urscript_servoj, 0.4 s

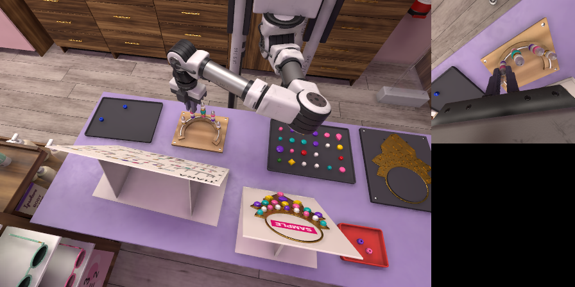R joints -19 98 75 127 75 98 88, 499 -265 86, 0 0 -100, 31 95 0, 13. Torso joints 596. Base. Camera 975 -77 714, -48 -10 -87, -19 98 -1
servoj([-0.3253, 1.7029, 1.3033, 2.2123, 1.3075, 1.7022, 1.5375])
rq_move(225)
set_torso([0.596])
set_base([0.000, 0.000, 0.0000])

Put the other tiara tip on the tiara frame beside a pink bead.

servoj([-0.3280, 1.7000, 1.3055, 2.2116, 1.3094, 1.7033, 2.4707])
rq_move(255)
